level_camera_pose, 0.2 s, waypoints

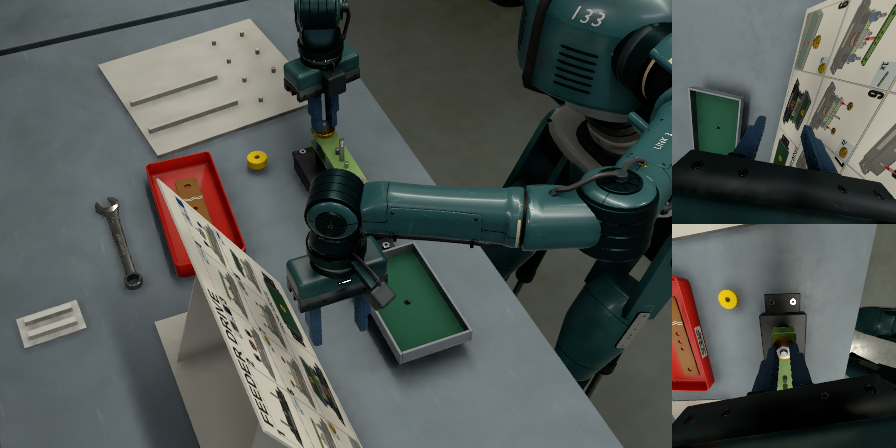R -38 1014 1299, 1 100 0, 84 -1 55, 16. L -16 971 830, 0 100 1, -93 0 -38, 50. Base. Camera 1128, -1 69 72, 100 2 0
R490754575501600500584499555016 L496743458500600501407500462050 B500500500

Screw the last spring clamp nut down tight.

R490754575501600500587499549031
